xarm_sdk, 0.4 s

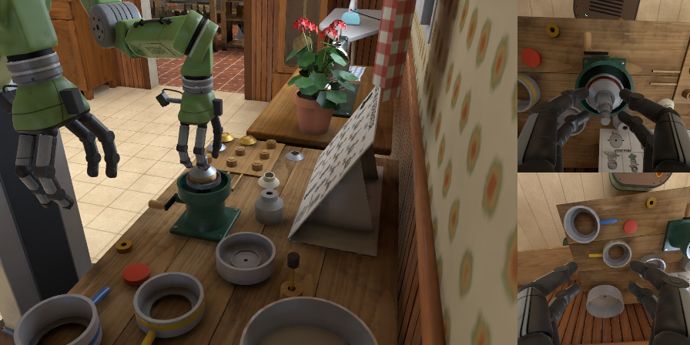R 476 -268 272, 18 1 -98, -6 100 0, 72, tips 18 -44 147, 18 44 147, -18 44 147, -18 -44 147. L 472 51 167, -1 1 -100, -15 99 1, 41, tips 19 29 146, 18 -28 147, -18 -28 146, -18 30 147. Base. Camera 924 -623 574, -37 79 -48, 90 43 1
right.set_servo_cartesian([475.7, -267.6, 271.6, 179.9, 10.1, -176.4])
right.set_gripper_position(482)
right.move_thumb(18.4, -43.6, 146.8)
right.move_index(18.4, 43.9, 146.6)
right.move_middle(-18.4, 43.9, 146.6)
right.move_ring(-18.4, -43.8, 146.8)
left.set_servo_cartesian([472.4, 51.2, 166.7, 179.5, -0.7, -171.1])
left.set_gripper_position(275)
left.move_thumb(18.8, 28.6, 145.7)
left.move_index(18.4, -28.3, 146.6)
left.move_middle(-18.4, -28.1, 146.1)
left.move_ring(-18.4, 29.7, 147.1)
base.move(0.0, 0.0, 0.0)

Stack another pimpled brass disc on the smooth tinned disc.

right.set_servo_cartesian([475.5, -267.7, 271.6, 180.0, 10.1, -176.4])
right.set_gripper_position(483)
right.move_thumb(18.4, -43.8, 146.8)
right.move_index(18.4, 43.8, 147.1)
right.move_middle(-18.4, 43.8, 147.1)
right.move_ring(-18.4, -44.1, 147.1)
left.set_servo_cartesian([459.6, 103.0, 225.1, 179.4, -0.9, -166.8])
left.set_gripper_position(347)
left.move_thumb(18.8, 34.0, 146.9)
left.move_index(18.4, -34.0, 146.7)
left.move_middle(-18.4, -33.4, 147.1)
left.move_ring(-18.4, 33.6, 147.0)
base.move(0.0, 0.2, 0.0)
